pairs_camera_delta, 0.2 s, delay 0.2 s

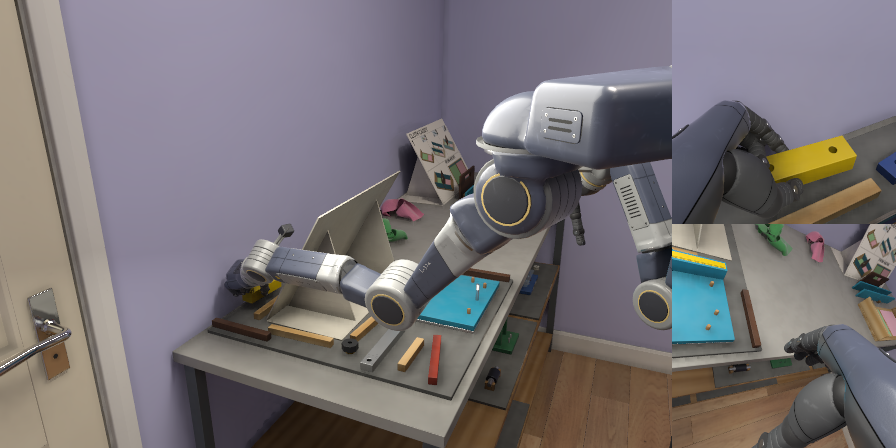R 490 17 1175, 4 95 32, -37 -28 89, 96, tips 15 -12 123, 21 106 124, 4 106 125, -13 107 122, -28 104 102. L -186 153 1274, 21 60 77, 84 30 -46, 12, tips 15 -28 124, 15 -67 125, 7 -44 68, -10 -40 60, -21 -40 54. Base. Camera 596, -4 -95 -32

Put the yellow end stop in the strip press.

R: position x=+0 y=+0 z=+0 rotation rx=+0.1 ry=+0.0 rz=+0.1 | L: position x=-14 y=-17 z=-71 rotation rx=+1.0 ry=+0.0 rz=-3.7 grip=-12 thumb thumb_x=+4 thumb_y=-32 thumb_z=-13 index index_x=+5 index_y=+29 index_z=-12 middle middle_x=+0 middle_y=+0 middle_z=-4 ring ring_x=+0 ring_y=-1 ring_z=-3 little little_x=+0 little_y=-1 little_z=-3 | base forward=+0 left=+0 turn_left=+0.0
